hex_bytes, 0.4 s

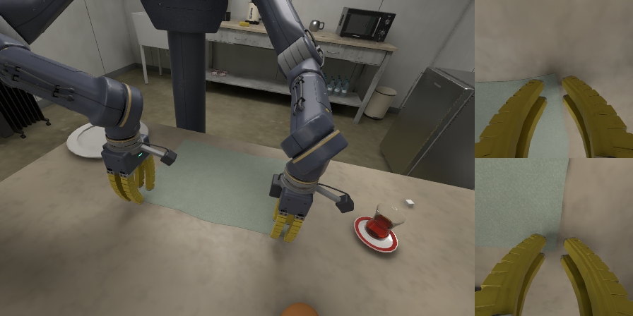R -211 428 375, 0 100 0, -24 0 -97, 25. L 142 427 293, 0 100 0, -24 0 -97, 25. Camera 453, 6 62 79, 100 -9 0

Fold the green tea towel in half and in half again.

7F88028EC800800800C827F58078E9800800800C7A
